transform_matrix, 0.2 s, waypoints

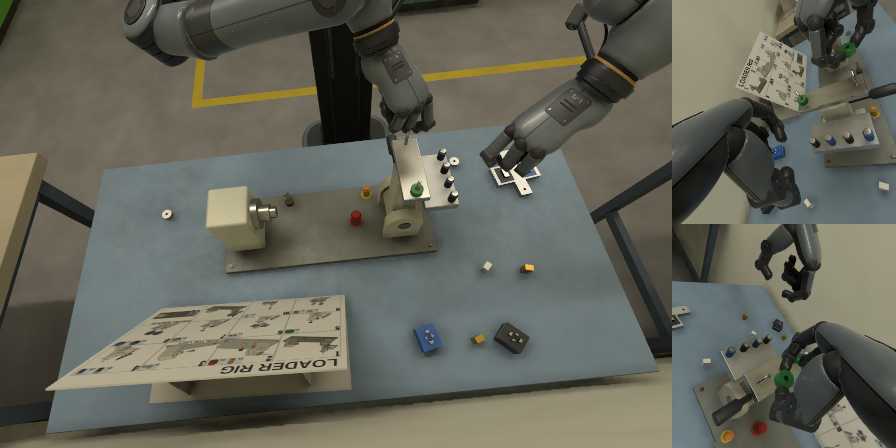R 509 50 293, -1 0 -100, 87 50 -1, 9, tips 18 28 108, 25 61 108, 6 45 63, -14 43 56. L 606 204 299, 1 -1 -100, -46 89 -1, 19, tips 17 -22 108, 26 -70 109, 6 -44 75, -13 -40 67. Base. Camera 881 -76 752, -40 -1 -92, 10 99 -5
right matrix: -0.497 0.868 -0.010 0.509 0.868 0.497 0.000 0.050 0.005 -0.009 -1.000 0.293; gripper: 0.009; thumb: 0.018 0.028 0.108; index: 0.025 0.061 0.108; middle: 0.006 0.045 0.063; ring: -0.014 0.043 0.056
left matrix: -0.889 -0.458 0.006 0.606 -0.458 0.889 -0.006 0.204 -0.002 -0.008 -1.000 0.299; gripper: 0.019; thumb: 0.017 -0.022 0.108; index: 0.026 -0.070 0.109; middle: 0.006 -0.044 0.075; ring: -0.013 -0.040 0.067
base: 0.000 0.000 0.000

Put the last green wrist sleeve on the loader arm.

right matrix: -0.498 0.867 -0.002 0.511 0.867 0.498 0.004 0.061 0.004 0.000 -1.000 0.284; gripper: 0.000; thumb: 0.018 0.032 0.106; index: 0.024 0.057 0.107; ring: -0.013 0.043 0.056
left matrix: -0.903 -0.430 -0.001 0.603 -0.430 0.903 -0.003 0.233 0.002 -0.003 -1.000 0.301
